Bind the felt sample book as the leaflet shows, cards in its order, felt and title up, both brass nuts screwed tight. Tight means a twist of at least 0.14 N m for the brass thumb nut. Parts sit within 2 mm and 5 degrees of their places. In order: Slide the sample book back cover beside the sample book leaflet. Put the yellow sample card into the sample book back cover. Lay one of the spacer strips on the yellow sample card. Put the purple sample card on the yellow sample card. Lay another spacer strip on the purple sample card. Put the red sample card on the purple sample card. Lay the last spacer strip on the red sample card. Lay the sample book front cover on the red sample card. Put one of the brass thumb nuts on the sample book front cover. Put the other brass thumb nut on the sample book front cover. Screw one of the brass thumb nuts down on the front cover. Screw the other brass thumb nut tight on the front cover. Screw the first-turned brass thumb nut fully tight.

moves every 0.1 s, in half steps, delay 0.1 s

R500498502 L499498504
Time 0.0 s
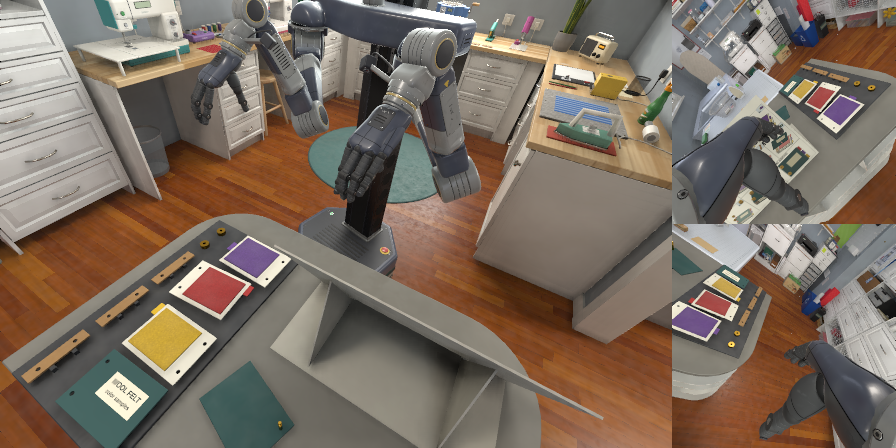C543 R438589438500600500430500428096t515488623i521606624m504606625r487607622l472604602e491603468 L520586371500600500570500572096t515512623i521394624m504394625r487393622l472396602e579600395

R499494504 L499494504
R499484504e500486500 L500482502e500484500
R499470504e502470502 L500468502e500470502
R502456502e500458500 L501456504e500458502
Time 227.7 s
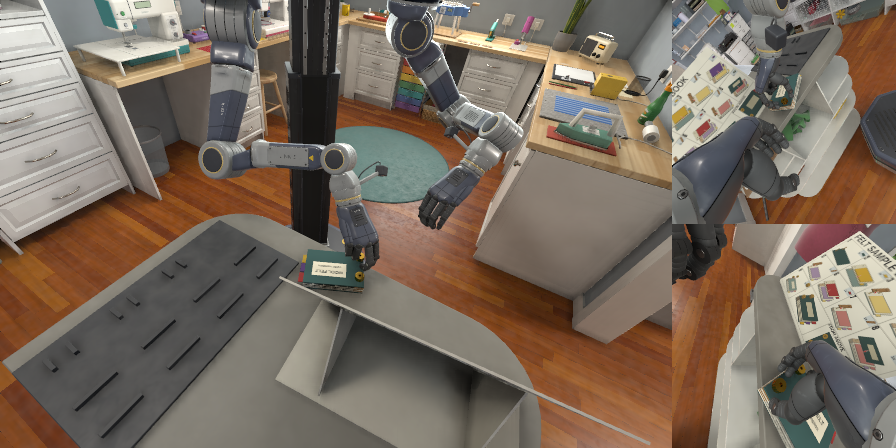C543 R526641369500600500545500411040t515519624i524574625m506574625r490541563l479540557e440608415 L572626392500600500583500555041t515481624i521425625m504426625r488425621l472424609e602596477

R498492502r500500502l500500502
R498480502r500500502
R492464499l500500501
R478448496501502496500
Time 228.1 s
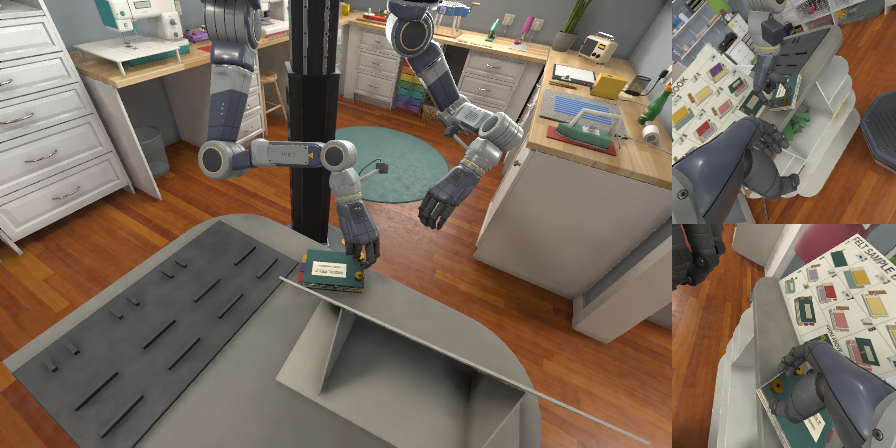C543 R526638369501600500545500411040t515519625i524574625m506574625r490541566l478540559e440608414 L572626392500600500583500555041t515481624i521425625m504426625r488425621l472424609e602596477

R457446492502506490500
R427458488503512482500
R409468485502514478500e458528582
R409472485502514478500e471524588
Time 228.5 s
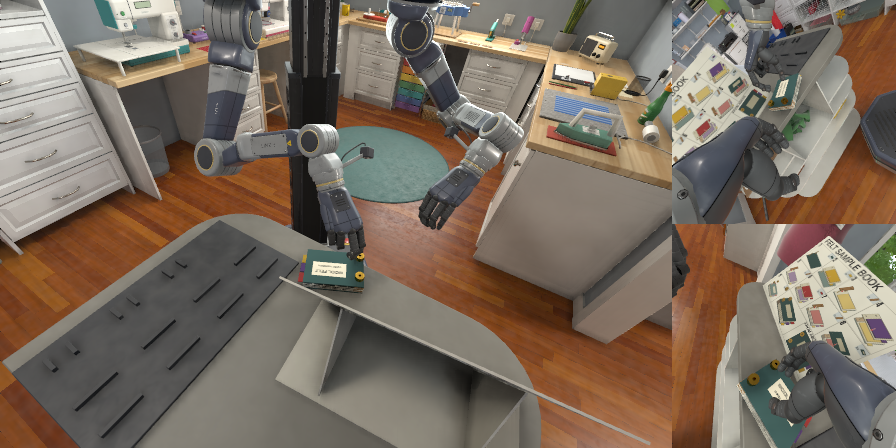C543 R512628366512599501538496408040t515519625i524574625m506574625r490541566l478539559e433611424 L572626392500600500583500555041t515481624i521425625m504426625r488425621l472424609e602596477

R423478486501512482500e490518575
R447486490502508488500
R471494494501504492500
R486498497
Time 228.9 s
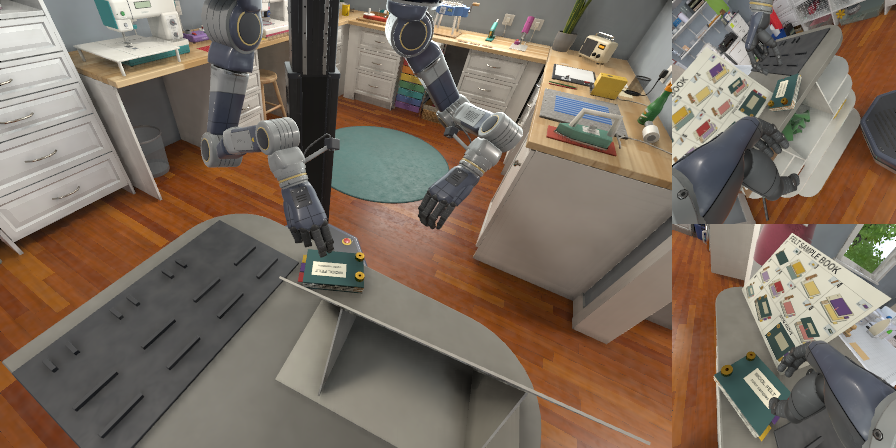C543 R501624364522597501532494405040t515519625i524574625m506574625r490541566l478539559e432614435 L572626392500600500583500555041t515481624i521425625m504426625r488425621l472424609e602596477

R496500501500502500500
R498498502
hold
B501503497
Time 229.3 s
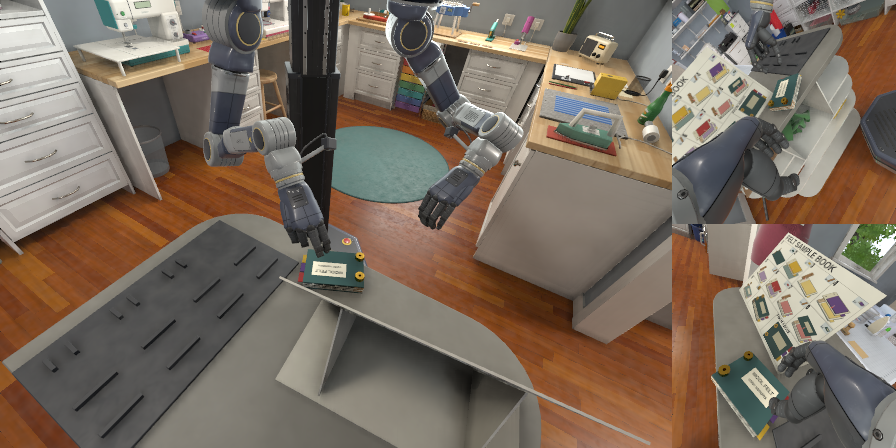C543 R500624364523597501531494405040t515519625i524574625m506574625r490541566l478539559e432614437 L572626392500600500583500555041t515481624i521425625m504426625r488425621l472424609e602596477

B504511485
B508523469
B512535453
B516544442
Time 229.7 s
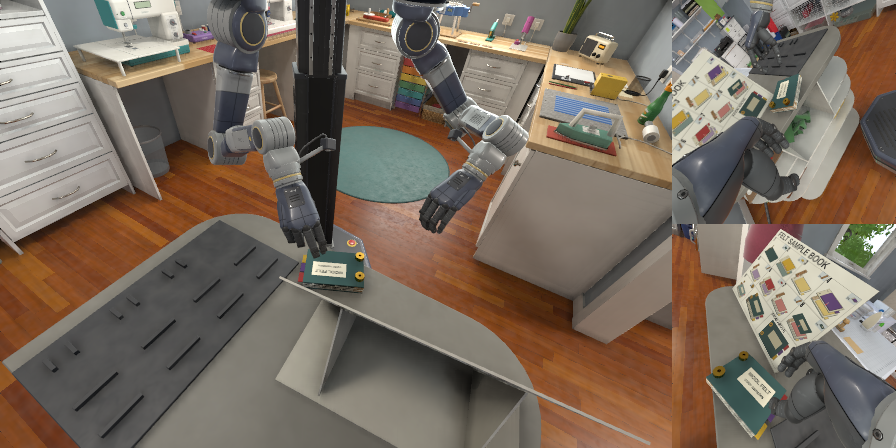C543 R499624363524597500525494403040t515519625i524574625m506574625r490541566l478539559e435614439 L573626386500600500587500550041t515481624i521425625m504426625r488425621l472424609e607596471

B518548435
B519548435
R498500502 B517545439
B514538449
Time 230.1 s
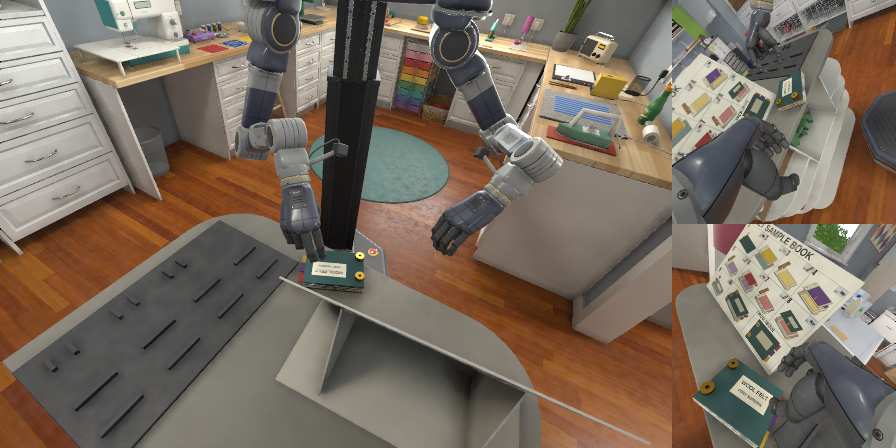C543 R500624360522597495506494400040t515519625i524574625m506574625r490541566l478539559e450614447 L577626368500600500595500532041t515481624i521425625m504426625r488425621l472424609e625596446

B510527462
B506515479
hold
hold
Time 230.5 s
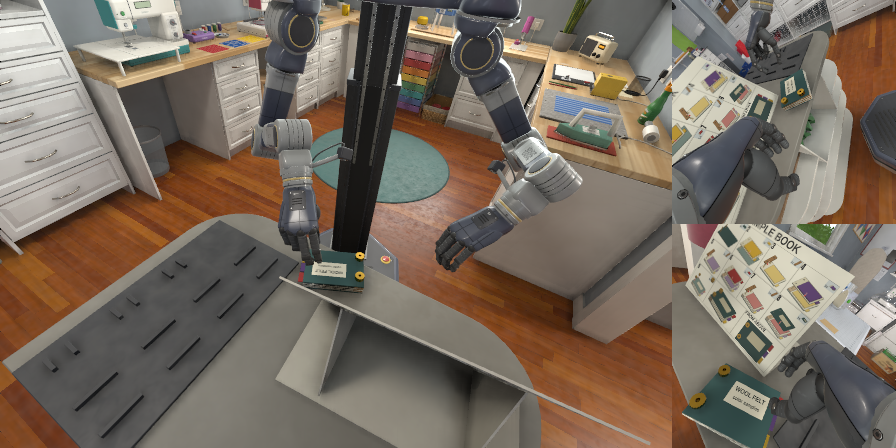C543 R499624358522597493496494400040t515519625i524574625m506574625r490541566l478539559e460614451 L576626359500600500597500523041t515481624i521425625m504426625r488425621l472424609e633596429

hold
hold
hold
hold
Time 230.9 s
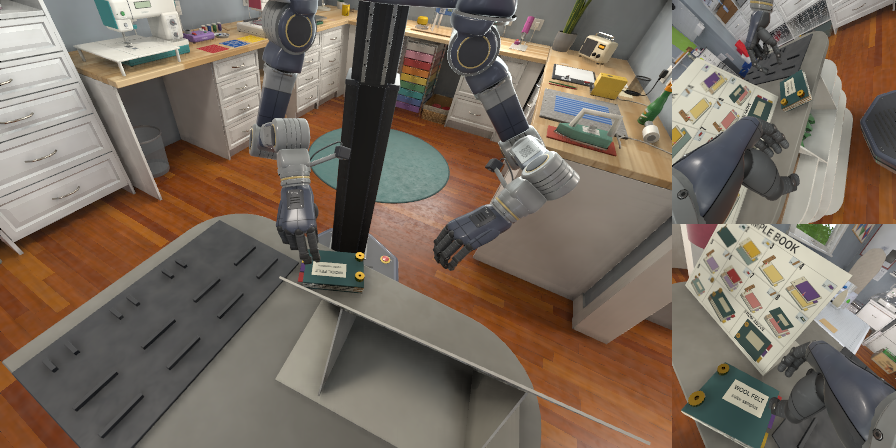C543 R498624358522597493496494400040t515519625i524574625m506574625r490541566l478539559e460614451 L576626360500600500597500523041t515481624i521425625m504426625r488425621l472424609e633596429

hold
hold
hold
Rt500493501i500509500m500504501r500500501
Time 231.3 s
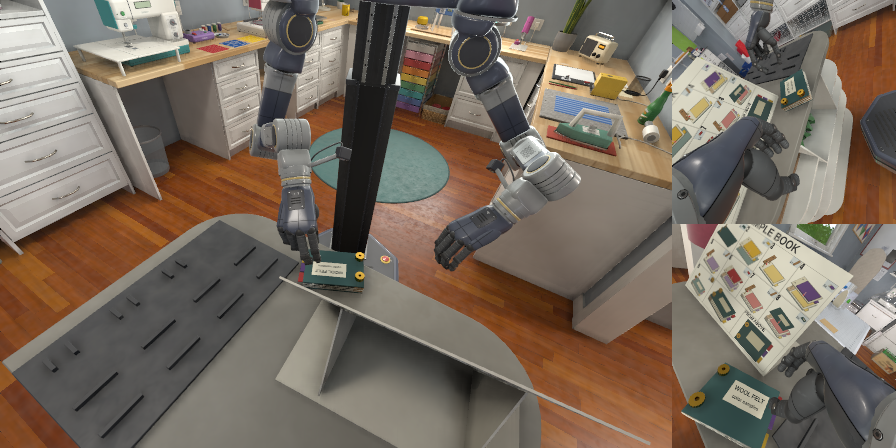C543 R498624358522597493496494400040t515519625i524574625m506574625r490541566l478539559e460614451 L576626360500600500597500523041t515481624i521425625m504426625r488425621l472424609e633596429

Rt499475500i500528497m500519500r499501515l501499507
Rt500457491i499544488m499535495r497525542l499507530
Rt499456483i497542484m498547485r496561546l494541545
Rt499468482i497525487r498587520l489579522
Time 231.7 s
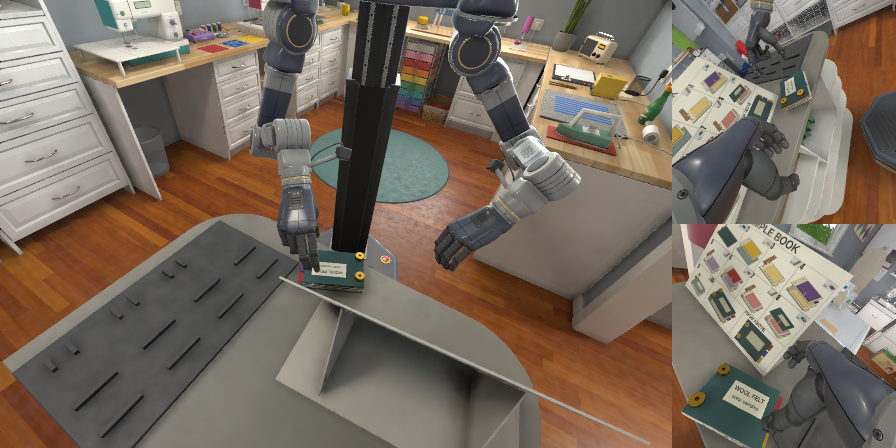C543 R498624358522597493496494400096t515487622i523610619m506600623r488550598l479540580e460614451 L576626360500600500597500523041t515481624i521425625m504426625r488425621l472424609e633596429

Rt500485489i499513491m498518490l490575496
Rt501495495m499509494l497541483
Rt501498498i500503498r501509494l502512490
Rm500503498l501506493
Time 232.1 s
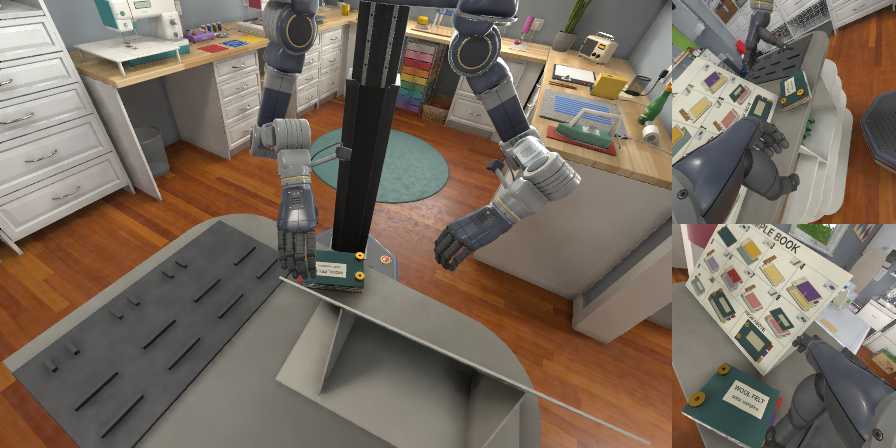C543 R498624358522597493497494400096t515464607i521629607m504630609r487629605l469620589e460614451 L576626360500600500597500523041t515481624i521425625m504426625r488425621l472424609e633596429

Rl500505494 Lt499503501i501496501m500498501r500501500
Lt499512502i501486502m501490502r500512495l501506500
Lt500523500i502475500m501479501r501527479l505525490
Lt500526498i502476498m502473500r502533455l507535473
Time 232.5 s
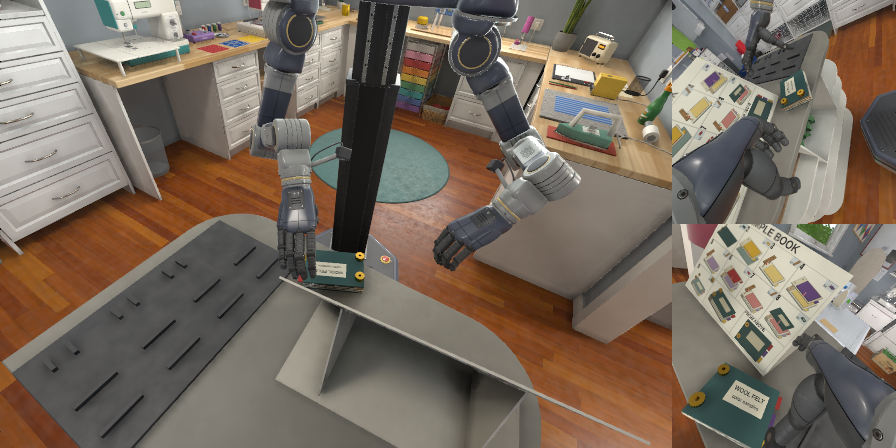C543 R498624358522597493496494400096t515463606i521630607m504630608r488631604l469625583e460614451 L576626360500600500597500523065t515493626i522411627m504415627r488440614l474433607e633596429

Lt501519497m502478498r502520457l505529458
Li501492498r501507472l502512465
Ll500501479
Lm500499500l500499492
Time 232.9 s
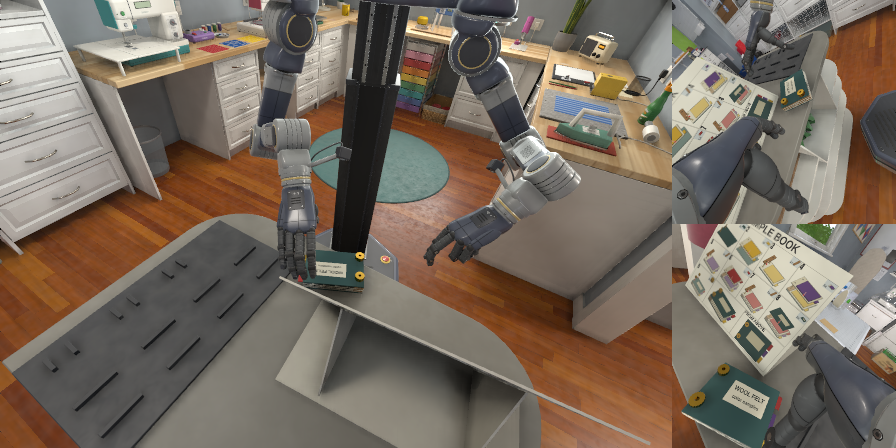C543 R498624358522597493496494400096t515463606i521630607m504630608r488631604l469625583e460614451 L576626360500600500597500523096t515511623i524394624m506394625r490461570l479461564e633596429

Lr500500498l500499497
Lr500500498l500500498
Lr500500498
Lr500500498
hold
Lr500499499
Lr500499499
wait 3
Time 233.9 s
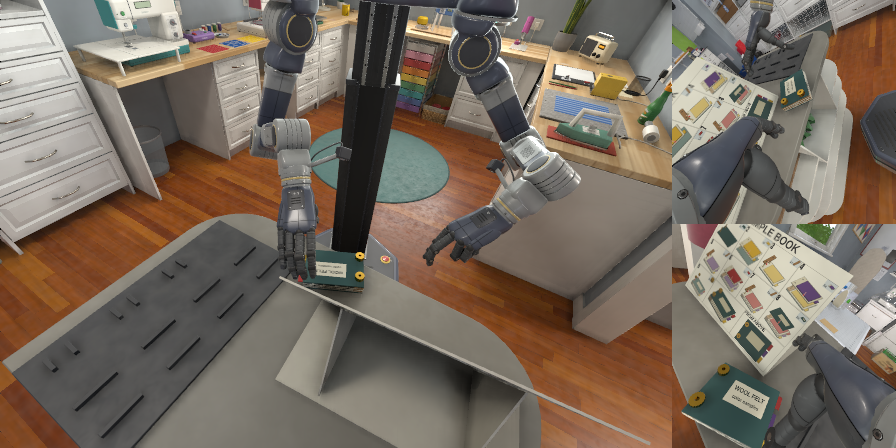C543 R498624358522597493496494400096t515463606i521630607m504630608r488631604l469625583e460614451 L576626360500600500597500523096t516512623i524394624m506393625r490460566l478461559e633596429

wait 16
Re481494494
Re456486488
Re442478483
Re437474480
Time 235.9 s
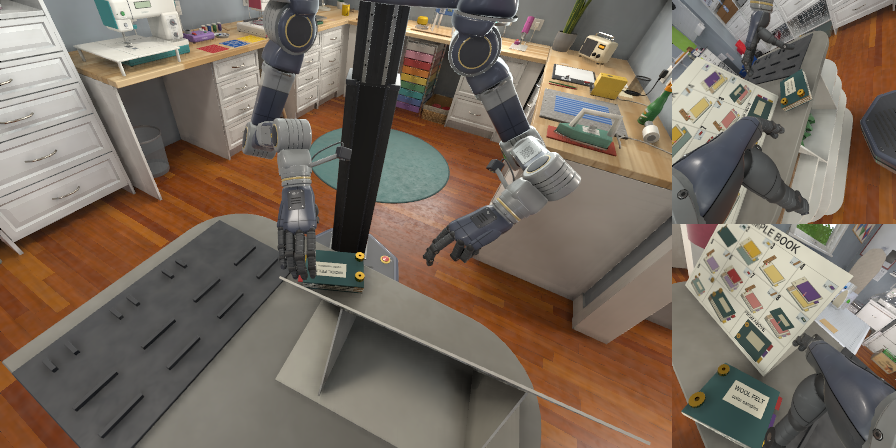C543 R498624358522597493496494400096t515463606i521630607m504630608r488631604l469625583e452612448 L576626360500600500597500523096t516512623i524394624m506393625r490460566l478461559e633596429

Re435468476
Re436464474
Re440460472
Re461472480
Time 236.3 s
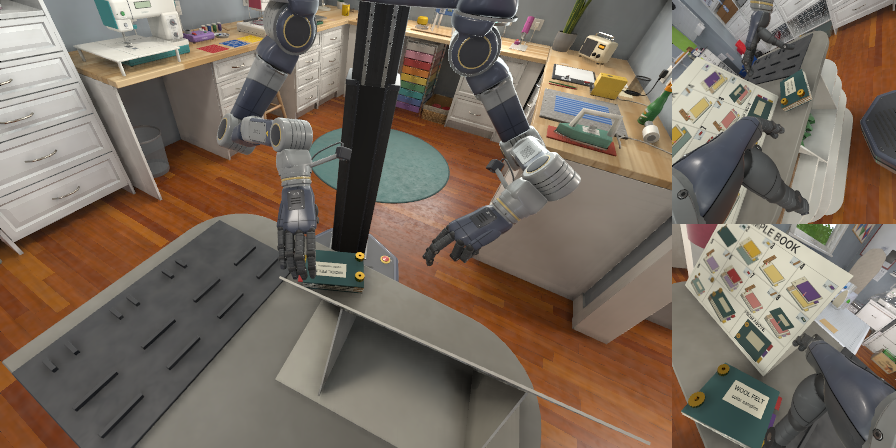C543 R498624358522597493496494400096t515463606i521630607m504630608r488631604l469625583e439604443 L576626360500600500597500523096t516512623i524394624m506393625r490460566l478461559e633596429

hold
hold
hold
R500498502 L500502502
Re497506493 L500508502e500508498
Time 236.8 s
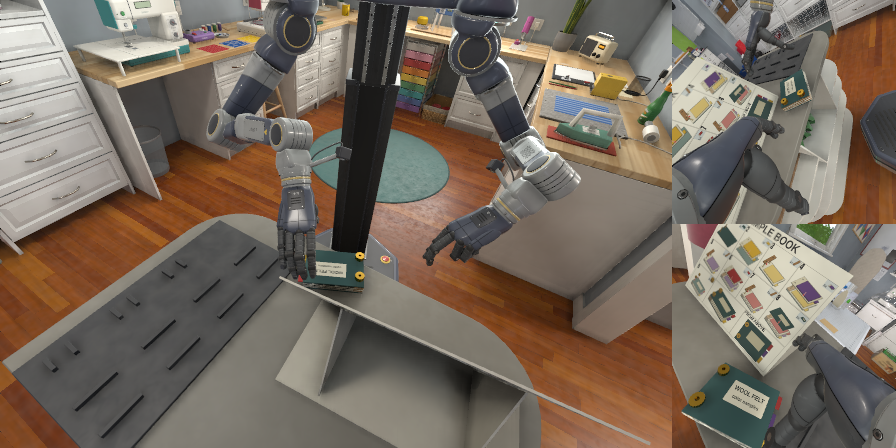C543 R498624358522597493496494400096t515463606i521630607m504630608r488631604l469625583e437603442 L576626360500600500597500523096t516512623i524394624m506393625r490460566l478461559e633596429

R500498502e494514487 L500518502e500520498
Re494520480 L500526502e500528498
Re494522478 L500530502e500532498
Re494522478 L500532502e500532498
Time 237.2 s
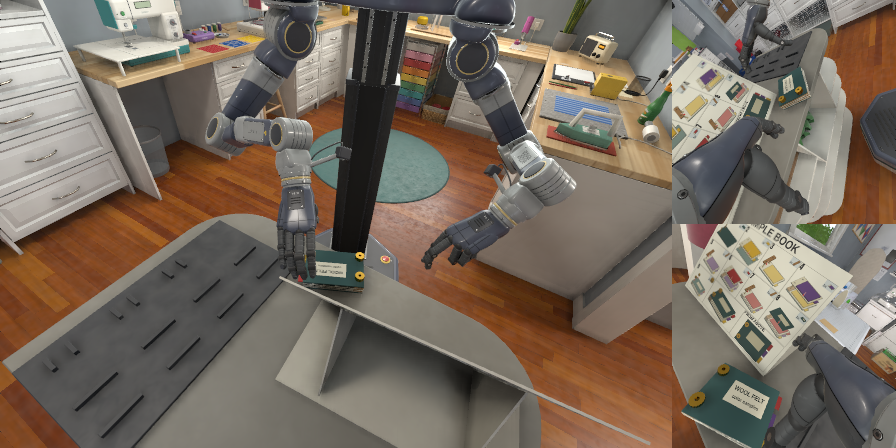C543 R498624358522597493496494400096t515463606i521630607m504630608r488631604l469625583e436607439 L576631360500600500597500523096t516512623i524394624m506393625r490460566l478461559e633601429

Re494520478 L500528502e500530498
R500500502e495516483 L500524502e500524498
Re496510489 L500514502e500516498
L500506502
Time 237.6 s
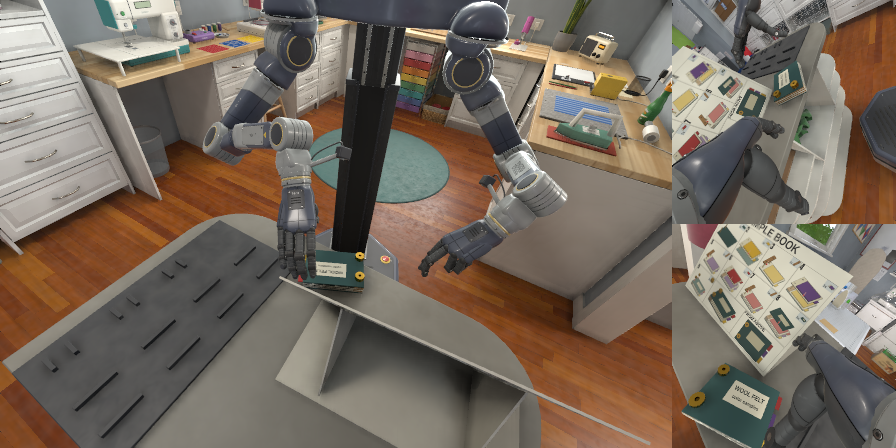C543 R498624358522597493496494400096t515463606i521630607m504630608r488631604l469625583e435610436 L576636360500600500597500523096t516512623i524394624m506393625r490460566l478461559e633606429

hold
hold
hold
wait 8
R499502504499500494500t500506505i500493506m500493506r500494506l502495506 L491498502500494500500t499489501i500511501m500507500
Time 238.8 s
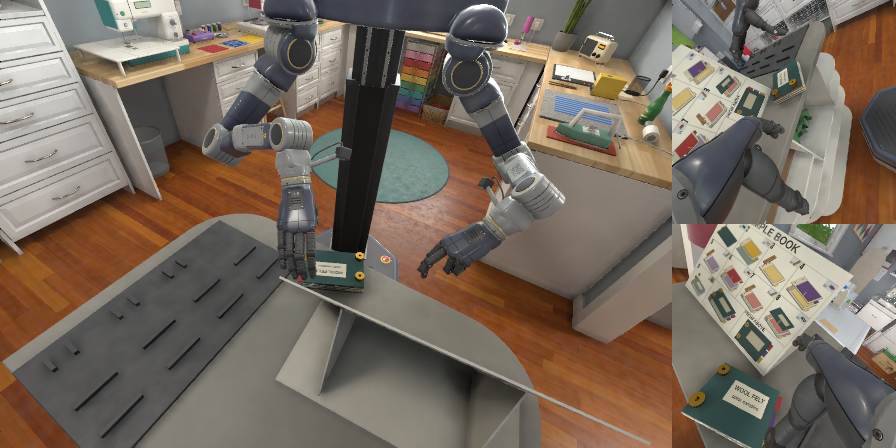C543 R498624358522597493496494400096t515463606i521630607m504630608r488631604l469625583e435610435 L576637360500600500597500523096t516512623i524394624m506393625r490460566l478461559e633607429

R499506508498500487500t500512510i500488510m500488510r500488510l503490511 L481496505500488500500t499483501i500516501m500512500
R498514512498500477500i500488510m500488510r500489509 L468496506500480500500i500514501m500512500
R497518516498500469500t500509506i500494504m500494504r500495504l501496504 L458494508500474500500t500488500i500512500m500512500
R497520516498500465500t500502502m500499500r500496503l500497503 L449494511500468500500t500486500i500512500m500512500
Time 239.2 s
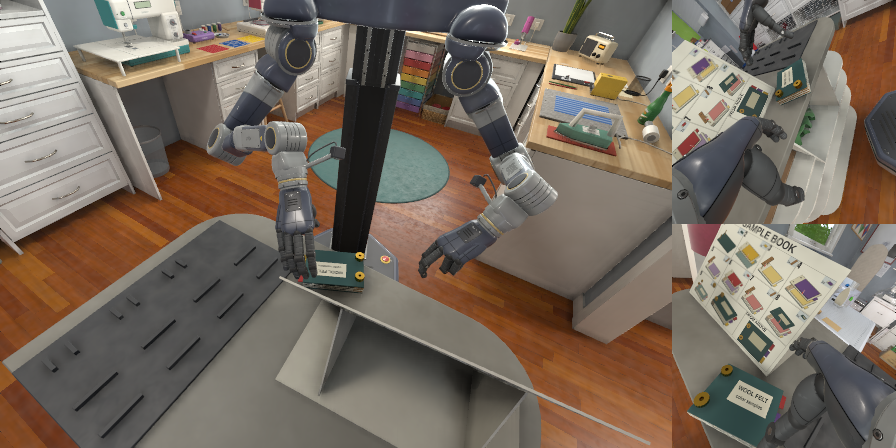C543 R499626360534594492496493400096t515474616i521618617m504619618r488620614l472616593e437615447 L571637360500600500594500534073t515496624i524410625m506406625r490460566l478461559e630610431

R499522516497500463500t500499498i500497501m500499500 L445494512500466500500t500485500i500511500m500512500
R501526516497500463500t500498498i500499501m500498501e518510575 L445496512500466500500t500488500i500512500m500512500
R501530514496500465500t500501500i500499501 L447496512498466500500t500497500i500505500m500512500
R500542512498500469500t500503502m500501500 L449496511498466500500t500499500i500505500m500505500
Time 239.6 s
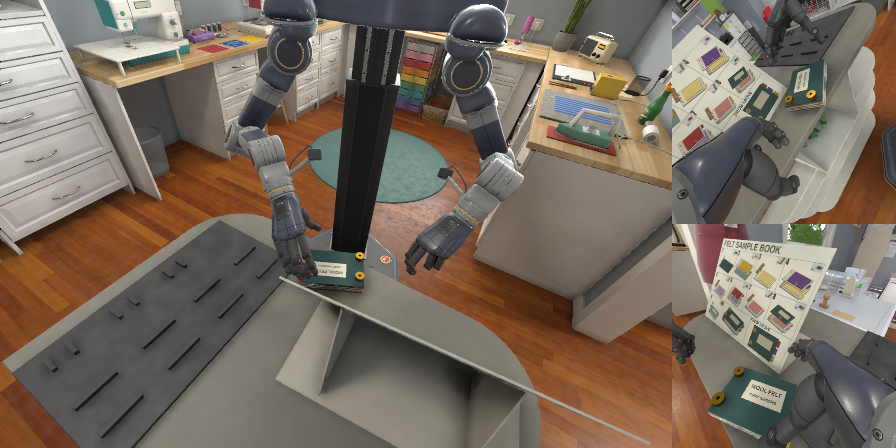C543 R500630362556583491494493400096t515475615i521616618m504617618r488617616l472614595e441618460 L561636362500600501584500554045t515481624i524423626m506419625r490460566l478461559e625614432

R498552510500502478500t500506503i500497502m500499501 L449494511500466500500t500499500m500505500
R499552508500502488500t500501501i500500501m500500501e480486519 L449494511500466500500t500497500i500503500m500501500r500500499
R499546506e469480502 L447494510500466500500t500498500i500501500m500502500
R500536502i500501499 L447494512500466500500t500496499i500502499m500502499
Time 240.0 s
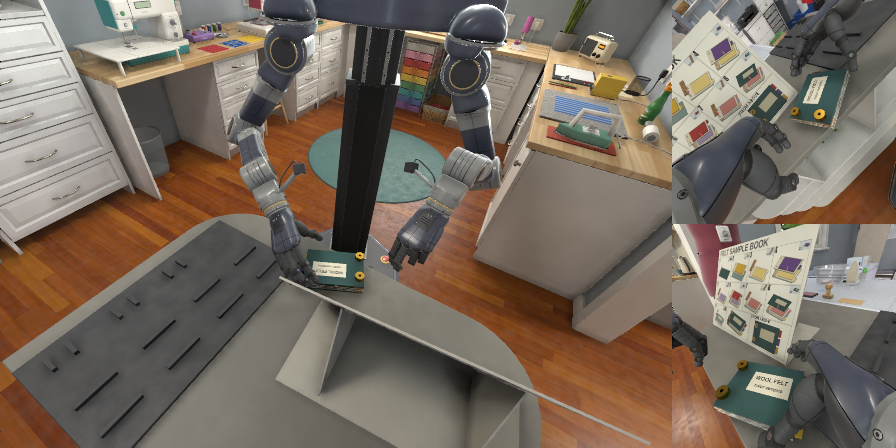C543 R500640364569572490492493401096t515479618i521615619m504617619r488617616l472614595e439616468 L549635364500600500568500574037t515479624i524428625m506427625r490460566l478461559e616619432

R500524500 L449492513500464500500t501500500i500499500m500501500
R502512500 L449492513500464500500t500501500i500499500
L449494511500466500500
L449498511498466500500
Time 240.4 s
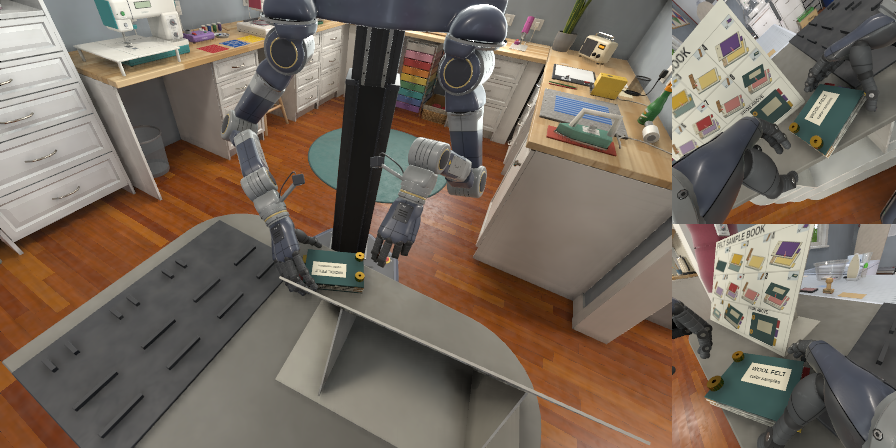C543 R500646364569572490492493401096t515478618i521616618m504617620r488617616l472614595e437614468 L536634367500600501543499590035t515478624i524428625m506428625r490460566l478461559e602624426

L451500509498468500500
L462508509500476500500
L474516507500484500500
L489516504
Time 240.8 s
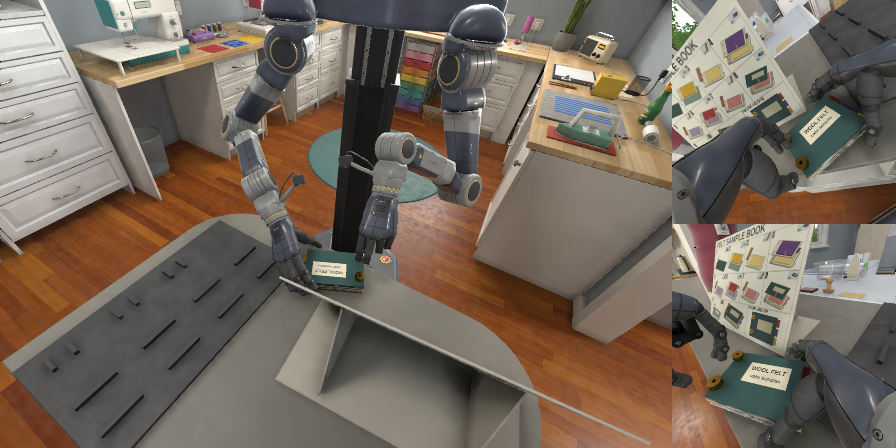C543 R500646364569572490492493401096t515478618i521616618m504617620r488617616l472614595e437614468 L527635368500600500523499597036t515479624i524428625m506428625r490460566l478461559e596623419

L499510504
L502506502
hold
hold
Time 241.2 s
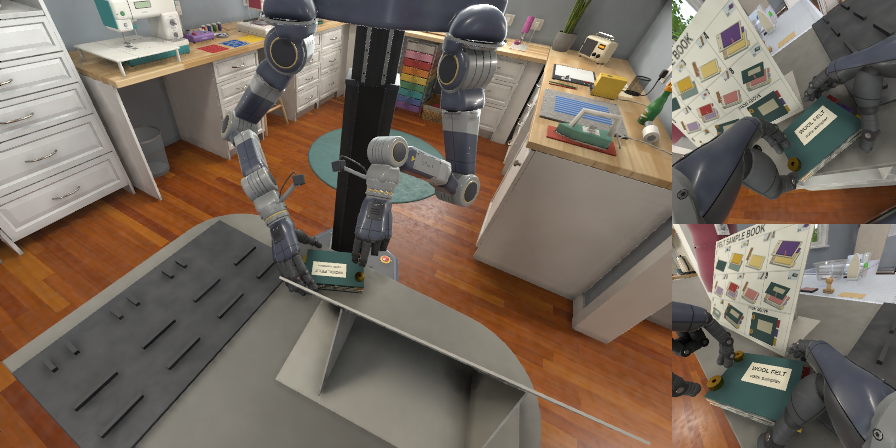C543 R500646364569572490492493401096t515478618i521616618m504617620r488617616l472614595e437614468 L526637369500600500521500598036t515479624i524428625m506428625r490460566l478461559e596624420

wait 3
R504498503
L502500502
hold
hold
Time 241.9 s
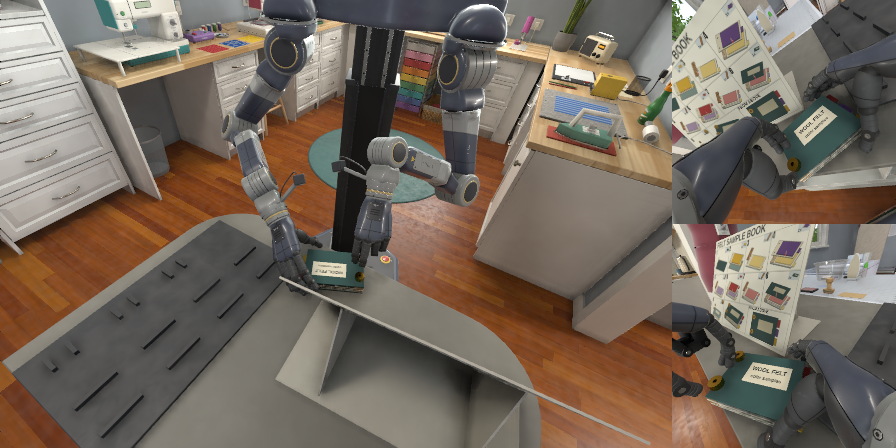C543 R500646364569572490492493401096t515478618i521616618m504617620r488617616l472614595e437614468 L526637369500600500522500598036t515479624i524428625m506428625r490460566l478461559e596624421

hold
Rt495502501m500494502
Rt495509504
Rt497509504m500493502
Rt499505502m500493501
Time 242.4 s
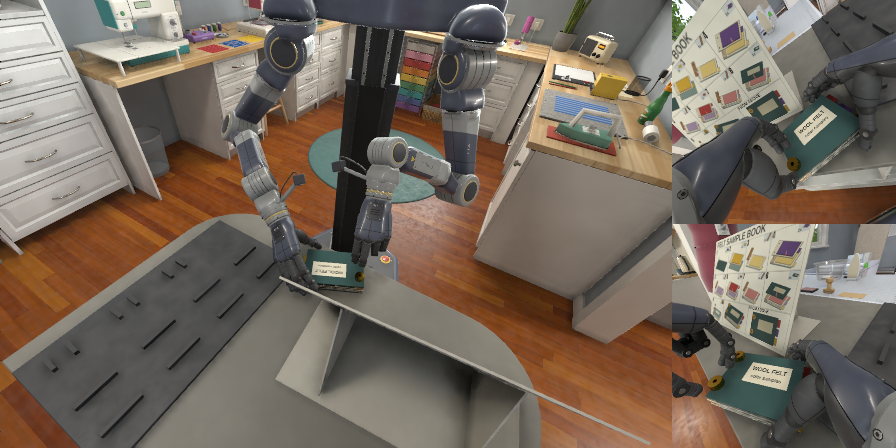C543 R500646364569572490492493401096t510484621i521616618m504611622r488617616l472614595e437614468 L526637369500600500522500598036t515479624i524428625m506428625r490460566l478461559e596624421

Rt500502501m500493501
Rm500493501
Rt501501500m500495501
Rt501502500m500495501
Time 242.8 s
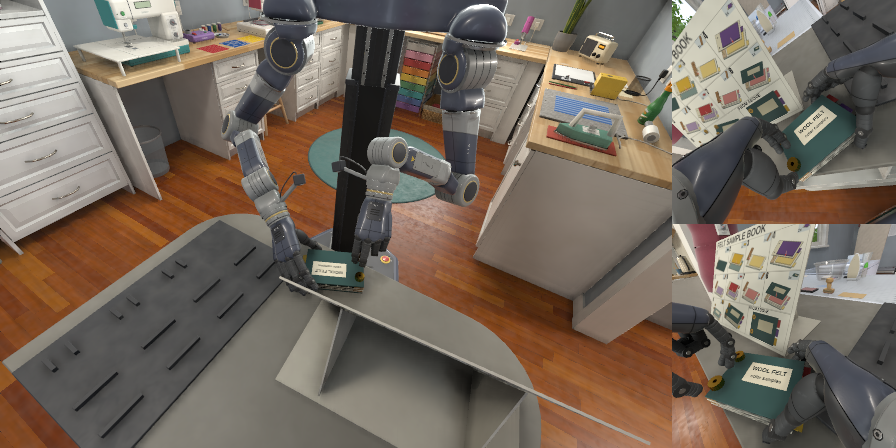C543 R500646364569572490492493401096t510486622i521616618m504603623r488617616l472614595e437614468 L526637369500600500522500598036t515479624i524428625m506428625r490460566l478461559e596624421

Rt500502500m500495501
Rm499495501
Rm499495501
Rt501499500m499495501
L502500500
L502506502
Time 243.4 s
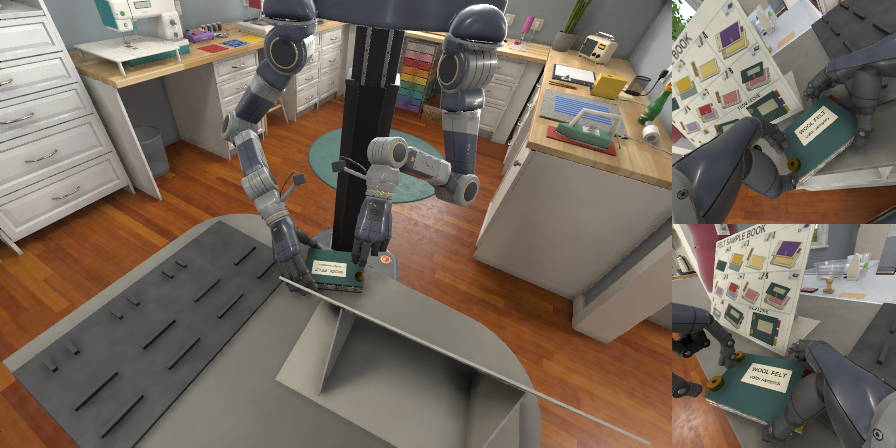C543 R500646364569572490492493401096t511487621i521616618m503599624r488617616l472614595e437614468 L526637369500600500522500598036t515479624i524428625m506428625r490460566l478461559e596624421

Rt500501500 L502514502e504502511
R502500502 L500516502
L500516502
L499510504
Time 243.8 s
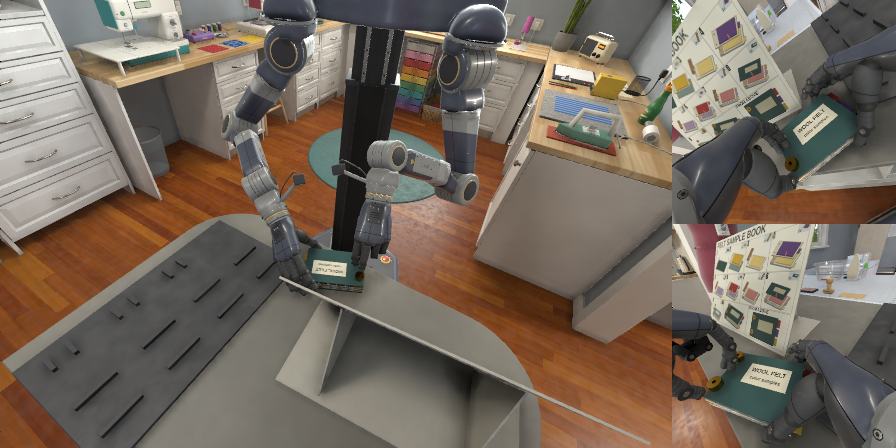C543 R500646364569572490492493401096t512486621i521616618m503598624r488617616l472614595e437614468 L526640369500600500522500598036t515479624i524428625m506428625r490460566l478461559e596625423

L502502502
hold
hold
L502502502t500496500i500504500m500504500
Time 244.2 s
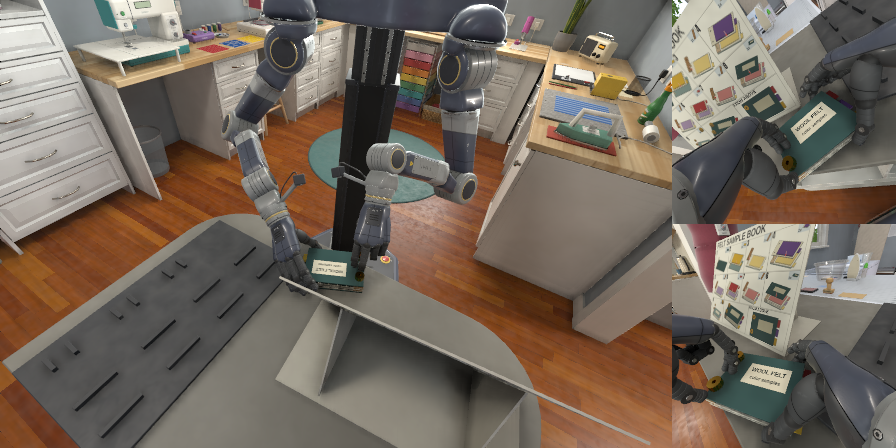C543 R500646364569572490492493401096t512486621i521616618m503598624r488617616l472614595e437614468 L526641369500600500522500598036t515479624i524428625m506428625r490460566l478461559e596625424

L502504502t500489500i500512500m500512500
Lt500489500m500512500
L502500502500506500500m500504500
L502502500500536500500t500495499i500501499m500502499e522498512
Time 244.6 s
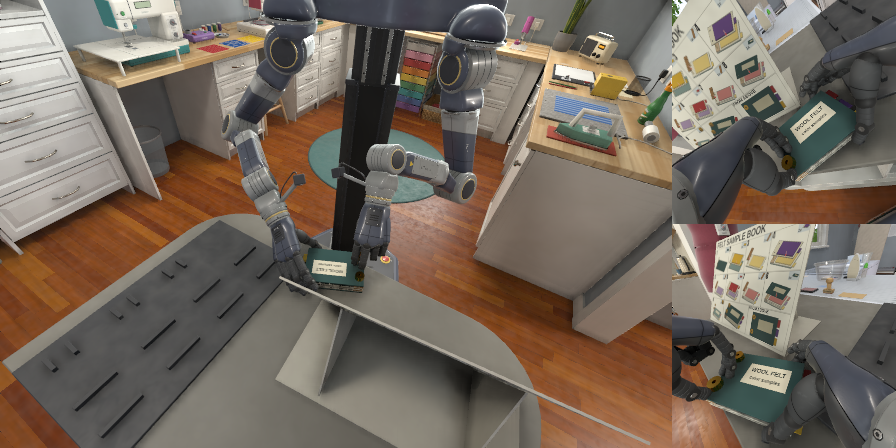C543 R500646364569572490492493401096t512486621i521616618m503598624r488617616l472614595e437614468 L526641369500600500522500597018t515471625i524438625m506438626r490460566l478461559e596625425

L500502500500570500500t501490497i499503499m500504498r500499498l501500498e546490503
L500502500500590502500t501487496i499506498m500507497r500500497e570476473
Rt501500500 L500502500500604502500r500500497l501499497e583458440
L502502502500610500500r500500497e578440421
